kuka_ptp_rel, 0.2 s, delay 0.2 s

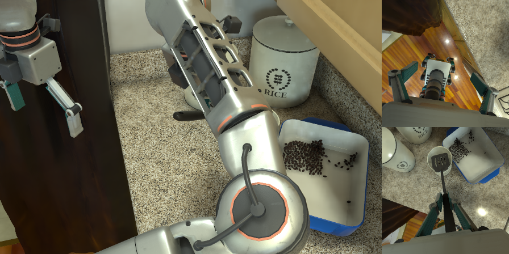R joints 129 44 -93 95 141 -124 -72, 605 -300 240, 31 -9 -95, -25 -97 1, 18. L joints 134 7 -90 90 -90 115 -134, 418 -30 233, 0 0 -100, 0 -100 0, 144. Torso joints 229. Camera 39 -581 766, 64 37 -67, 50 -86 0

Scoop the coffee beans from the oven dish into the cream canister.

R: PTP_REL {A1 -5.03, A2 7.79, A3 6.19, A4 1.41, A5 -2.65, A6 3.72, A7 -17.19}
R: GRIP(0.1)
L: PTP_REL {A1 0.02, A2 0.04, A3 0.04, A4 0.09, A5 0.01, A6 -0.01, A7 0.07}
